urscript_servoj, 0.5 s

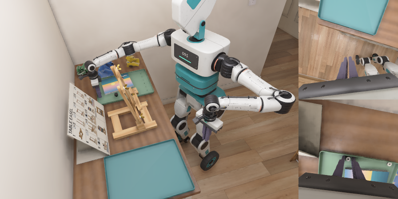R joints 71 41 -64 44 71 -89 21, 586 -445 16, 0 0 -100, -35 -94 0, 26. L joints 86 86 -83 127 91 -92 45, 331 366 109, 0 0 -100, 5 -100 0, 6. Torso joints 384. Base. Camera 898 769 1042, -38 -62 -69, -81 59 -9
servoj([1.2408, 0.7101, -1.1161, 0.7724, 1.2334, -1.5520, 0.3662]) # right
rq_move(203) # right
servoj([1.4923, 1.4970, -1.4555, 2.2193, 1.5880, -1.6042, 0.7772]) # left
rq_move(243) # left
set_torso([0.384])
set_base([0.000, 0.000, 0.0000])

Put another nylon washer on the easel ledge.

rq_move(219) # right
rq_move(239) # left
